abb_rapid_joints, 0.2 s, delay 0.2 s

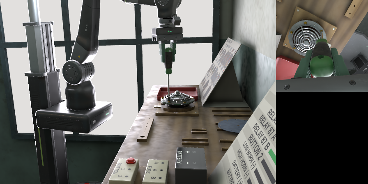R joints 5 26 74 0 81 40, 543 -106 223, 0 0 -100, -71 -71 0, 31. Torso joints 424. Base. Camera 893 -1253 378, -38 90 -23, 92 38 -4
MoveAbsJ [4.8,25.7,73.5,-0.2,80.5,40.4], vmax, fine, tool0;
g_MoveTo 31.4;
Set_torso [423.9];
Set_base [0.0,0.0,0.0];

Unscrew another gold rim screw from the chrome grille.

MoveAbsJ [5.0,25.9,73.5,0.0,80.7,-10.9], vmax, fine, tool0;
g_MoveTo 21.4;
Set_base [0.1,-0.1,0.0];
